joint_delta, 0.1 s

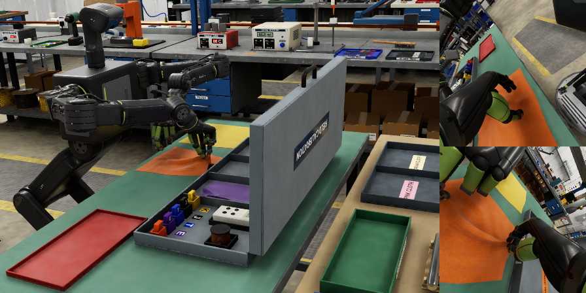R joints 101 41 -103 104 -68 44 141, 468 -55 45, 17 5 -98, 0 100 5, 0, tips 17 44 122, 24 58 125, 6 58 125, -10 43 56, -22 42 51. L joints 94 33 -89 128 91 -52 6, 299 -28 57, 0 -2 -100, 1 100 -2, 50, tips 15 -14 125, 23 -79 126, 6 -79 125, -10 -40 66, -21 -39 60. Torso joints 292. Base. Camera 1279 -1525 679, -43 84 -34, 90 44 -5

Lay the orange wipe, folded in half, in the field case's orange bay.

R500499500500500500501500t500505499i499495498m500495498r500500500l500500500 L500500500500500500500499t500500500i500500500m500500500r500500499l500500499 B500500500
